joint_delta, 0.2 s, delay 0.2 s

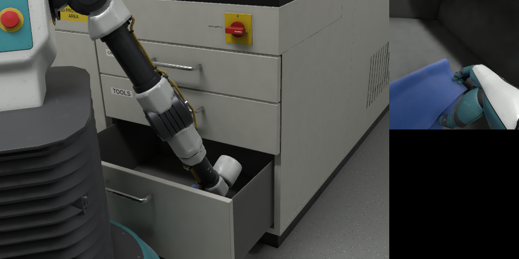R joints 18 26 30 -31 32 70, 351 -463 148, 14 23 -96, 96 -27 8, 78, tips 16 1 125, 24 93 126, 6 94 125, -10 40 63, -21 38 58. Torso joints 19. Camera -1017 -198 1030, 90 -15 -41, -19 -98 -6

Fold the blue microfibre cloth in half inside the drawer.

R519502479480504514497t499505500i500498500m500498500r500500502l500501501
